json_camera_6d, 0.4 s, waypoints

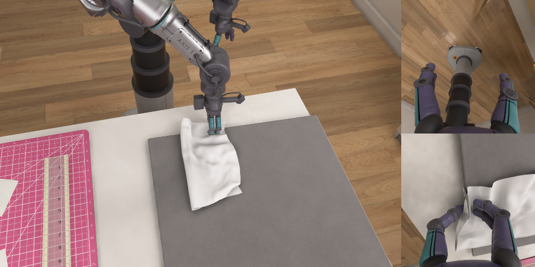R 26 -15 796, -1 68 73, 19 72 -67, 12, tips 0 -12 95, 8 12 96, -8 11 95. L 55 -234 914, -3 58 82, -52 69 -51, 83, tips 0 50 96, 8 -49 97, -8 -49 97. Camera 1510, 3 -58 -82
{"right": {"position": [0.026, -0.015, 0.796], "rotation": [0.981, -0.134, 0.139, 0.193, 0.716, -0.671], "gripper": 0.012, "thumb": [0.000, -0.012, 0.095], "index": [0.008, 0.012, 0.096], "middle": [-0.008, 0.011, 0.095]}, "left": {"position": [0.055, -0.234, 0.914], "rotation": [0.855, 0.439, -0.276, -0.518, 0.688, -0.509], "gripper": 0.083, "thumb": [0.000, 0.050, 0.096], "index": [0.008, -0.049, 0.097], "middle": [-0.008, -0.049, 0.097]}}

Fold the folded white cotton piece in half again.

{"right": {"position": [0.026, -0.020, 0.797], "rotation": [0.981, -0.133, 0.139, 0.192, 0.717, -0.670], "gripper": 0.045, "thumb": [0.000, -0.027, 0.095], "index": [0.008, 0.030, 0.097], "middle": [-0.008, 0.031, 0.097]}, "left": {"position": [0.056, -0.234, 0.914], "rotation": [0.855, 0.439, -0.276, -0.518, 0.688, -0.509], "gripper": 0.083, "thumb": [0.000, 0.050, 0.096], "index": [0.008, -0.049, 0.097], "middle": [-0.008, -0.049, 0.097]}}
